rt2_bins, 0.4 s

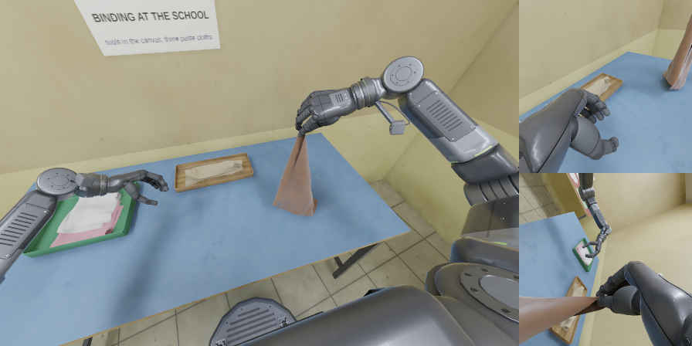R 442 -255 399, 46 30 -83, -10 95 29, 0, tips 15 44 125, 23 53 126, 4 49 126, -13 47 122, -28 49 109. L 493 198 204, -25 -51 -83, -83 55 -9, 40, tips 15 -19 124, 21 -74 125, 4 -74 125, -12 -75 122, -28 -77 109. Base. Camera 69 -23 674, 66 -19 -72, -27 -96 0

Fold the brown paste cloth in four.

0 120 164 165 138 122 149 253 128 128 128 128 128 128 128 128 128 128 128 128 128 128 128 130 125 131 119 136 115 149 128 128 128 128 128 128 128 128 128 128 128 128 128 128 128 128 128 128
